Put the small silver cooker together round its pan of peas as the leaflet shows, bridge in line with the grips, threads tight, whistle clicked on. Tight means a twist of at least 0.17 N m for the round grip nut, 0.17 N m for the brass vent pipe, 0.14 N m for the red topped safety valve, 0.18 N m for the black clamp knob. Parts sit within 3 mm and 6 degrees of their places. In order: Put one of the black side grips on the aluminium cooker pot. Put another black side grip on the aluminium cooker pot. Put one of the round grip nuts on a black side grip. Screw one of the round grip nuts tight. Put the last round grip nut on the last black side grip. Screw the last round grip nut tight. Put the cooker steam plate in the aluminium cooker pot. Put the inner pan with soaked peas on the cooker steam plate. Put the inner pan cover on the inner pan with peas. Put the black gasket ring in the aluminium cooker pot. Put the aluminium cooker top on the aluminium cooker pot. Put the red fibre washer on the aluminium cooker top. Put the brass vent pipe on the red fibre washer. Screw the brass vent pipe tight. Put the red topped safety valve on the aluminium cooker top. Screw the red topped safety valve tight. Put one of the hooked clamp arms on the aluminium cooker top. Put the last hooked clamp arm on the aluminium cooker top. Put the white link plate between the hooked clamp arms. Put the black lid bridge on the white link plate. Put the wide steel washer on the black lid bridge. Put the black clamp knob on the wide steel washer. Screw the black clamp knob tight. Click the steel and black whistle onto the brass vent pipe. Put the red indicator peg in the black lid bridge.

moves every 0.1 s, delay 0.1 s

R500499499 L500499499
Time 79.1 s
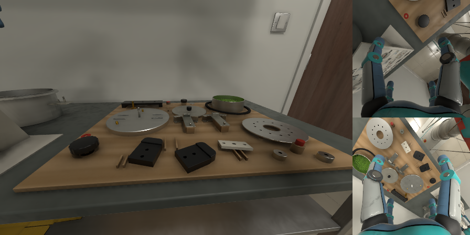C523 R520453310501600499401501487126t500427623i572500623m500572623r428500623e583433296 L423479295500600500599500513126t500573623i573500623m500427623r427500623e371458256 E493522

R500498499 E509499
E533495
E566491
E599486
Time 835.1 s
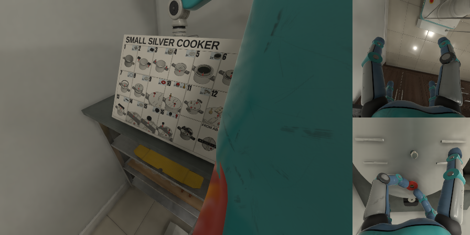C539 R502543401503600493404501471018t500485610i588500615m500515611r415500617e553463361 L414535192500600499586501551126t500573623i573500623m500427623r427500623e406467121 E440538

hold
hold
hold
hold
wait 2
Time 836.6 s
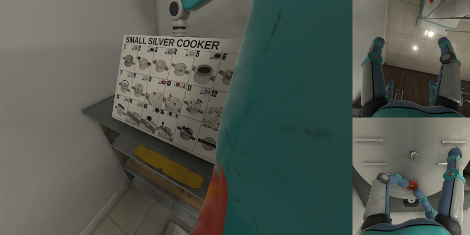C539 R502543401503600493404501471018t500484611i588500615m500515611r415500617e553463361 L414535192500600499586501551126t500573623i573500623m500427623r427500623e406467121 E440538

R500500500
R500500499
R500500499
R500500500
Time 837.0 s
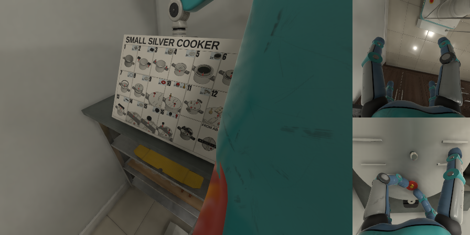C539 R502544401503600493404501471018t500484611i588500615m500515611r415500617e553463361 L414535192500600499586501551126t500573623i573500623m500427623r427500623e406467121 E440538

hold
hold
R501498500
hold
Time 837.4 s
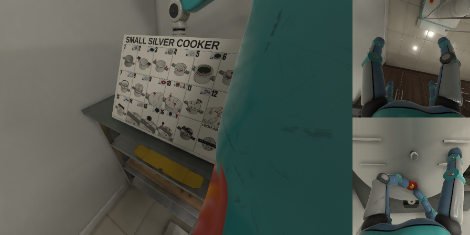C539 R502545401503600493404501471018t500484611i588500615m500515611r415500617e553463361 L414535192500600499586501551126t500573623i573500623m500427623r427500623e406467121 E440538

Rt500502500m500495497
hold
hold
hold
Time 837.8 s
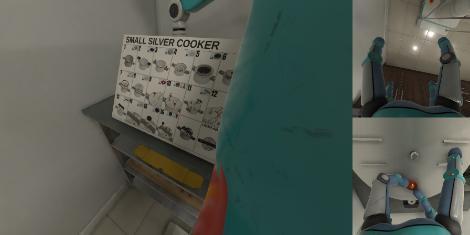C539 R502544401503600493404501471017t500484612i588500615m500514611r415500617e553463361 L414535192500600499586501551126t500573623i573500623m500427623r427500623e406467121 E440538

R501499500
hold
R501500500
hold
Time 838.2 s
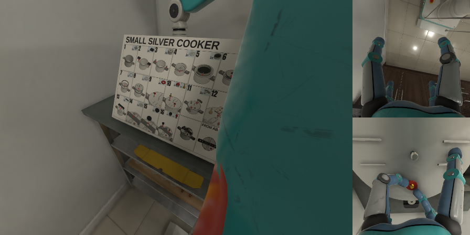C539 R502545401503600493404501471017t500484612i588500615m500514611r415500617e553463362 L414535192500600499586501551126t500573623i573500623m500427623r427500623e406467121 E440538

R501500500
R501500500
hold
hold
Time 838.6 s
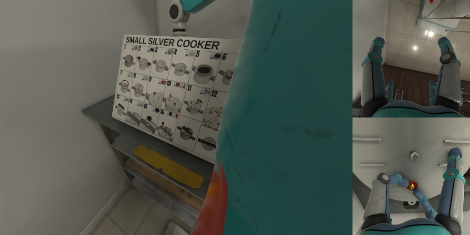C539 R502545401503600494404501471017t500484612i588500615m500514611r415500617e553464362 L414535192500600499586501551126t500573623i573500623m500427623r427500623e406467121 E440538

R501499499
hold
R501499500
hold
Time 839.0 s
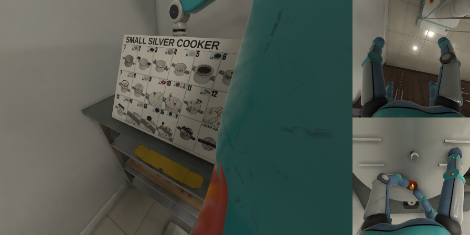C539 R502545401503600494404501471017t500484612i588500615m500514611r415500617e553464362 L414535192500600499586501551126t500573623i573500623m500427623r427500623e406467121 E440538

hold
hold
hold
hold
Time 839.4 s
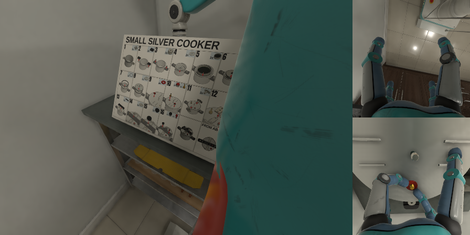C539 R502545401503600494404501471017t500484612i588500615m500515611r415500617e553464362 L414535192500600499586501551126t500573623i573500623m500427623r427500623e406467121 E440538

hold
Rm500498499
Rt500501500m500499500
Rt500499500m500501500
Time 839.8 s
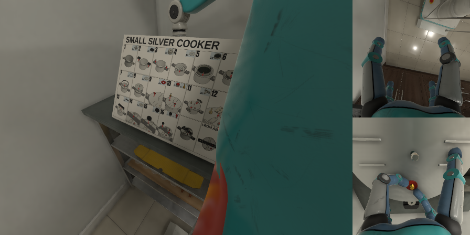C539 R502545401503600494404501471017t500484612i588500615m500515611r415500617e553464362 L414535192500600499586501551126t500573623i573500623m500427623r427500623e406467121 E440538

Rt500497500m500502500
Rt500495500m500504499
Rt500493500i501500499m500506500r499500499
Rt500495500i505500496m500506500r494500496
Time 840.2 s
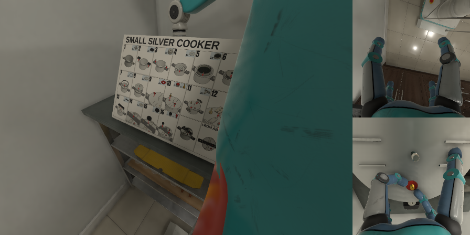C539 R502545401503600494404501471023t500481611i588500615m500517611r415500617e553464362 L414535192500600499586501551126t500573623i573500623m500427623r427500623e406467121 E440538

Ri507500495r492500495
Ri507500495r493500495
Rr494500495
Ri502500498
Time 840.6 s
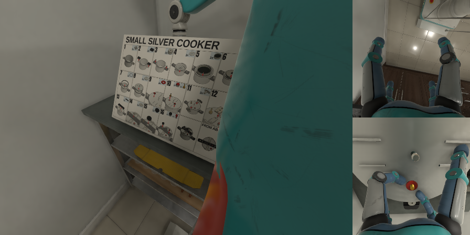C539 R502545401503600493404501471032t500477611i595500610m500522611r407500612e553464362 L414535192500600499586501551126t500573623i573500623m500427623r427500623e406467121 E440538

Ri501500499r498500498
Rt500501500i502500498r496500496
Ri503500497
hold
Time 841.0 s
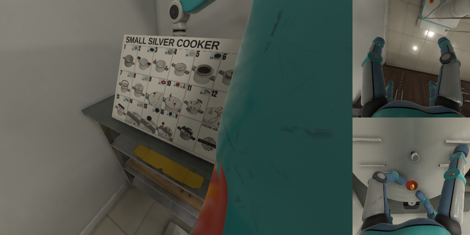C539 R502545401503600493404501471032t500477611i594500611m500522611r408500613e553464362 L414535192500600499586501551126t500573623i573500623m500427623r427500623e406467121 E440538

hold
R501494499501500500500i502500498
R501490499
R501486499501500501500
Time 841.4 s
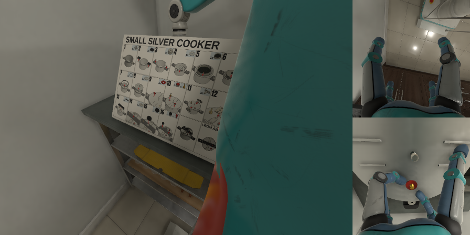C539 R502544401503600494404501471031t500478611i594500611m500522611r408500612e553463361 L414535192500600499586501551126t500573623i573500623m500427623r427500623e406467121 E440538

R502484499501500501500i502500498
R503483498502501500500
R505482496502501500500
R508482495502501501500i502500498
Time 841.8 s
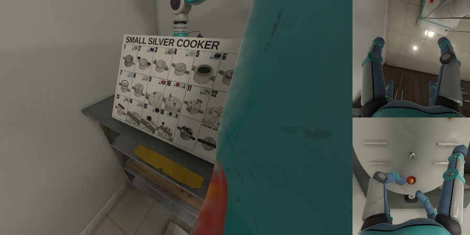C539 R503538401502600497404501471031t500478611i593500612m500522611r408500612e556460361 L414535192500600499586501551126t500573623i573500623m500427623r427500623e406467121 E440538

R510482496502502501500
R510484497i502500498
R509487497501501500500i504500496
R508489498501501500500
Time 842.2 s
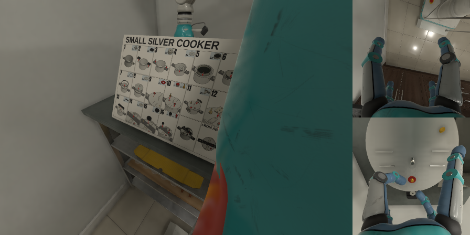C539 R507532399501600499404501473031t500478611i591500613m500522611r408500612e562456359 L414535192500600499586501551126t500573623i573500623m500427623r427500623e406467121 E440538

R506490499
R503493499
hold
R501498500
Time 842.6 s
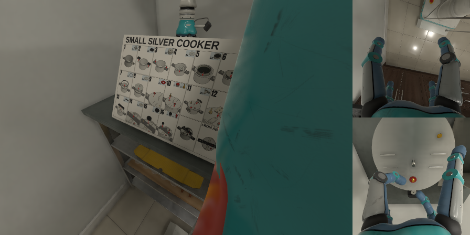C539 R509529399501600500403501474031t500478611i592500612m500522611r408500612e565454357 L414535192500600499586501551126t500573623i573500623m500427623r427500623e406467121 E440538

hold
hold
hold
hold
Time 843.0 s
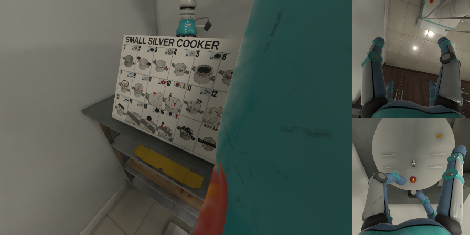C539 R509529399501600500403501474031t500478611i592500612m500522611r408500612e565454357 L414535192500600499586501551126t500573623i573500623m500427623r427500623e406467121 E440538

hold
hold
hold
B496500500
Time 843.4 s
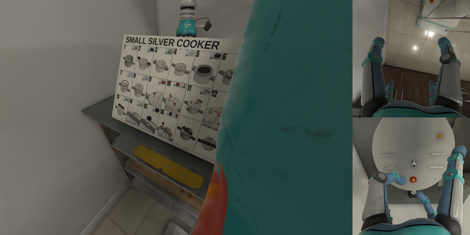C539 R509529399501600500403501474031t500478611i592500612m500522611r408500612e565454357 L414535192500600499586501551126t500573623i573500623m500427623r427500623e406467121 E440538

B488500500
B479500499
L503498498 B470500499
B461500498
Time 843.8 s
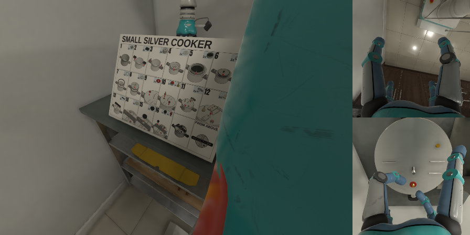C538 R511527397501600499403501474031t500478611i592500612m500522611r408500612e565453357 L415534191500600499586501551126t500573623i573500623m500427623r427500623e406466121 E440538

B453500498
B447500497
B441500497
B436500497
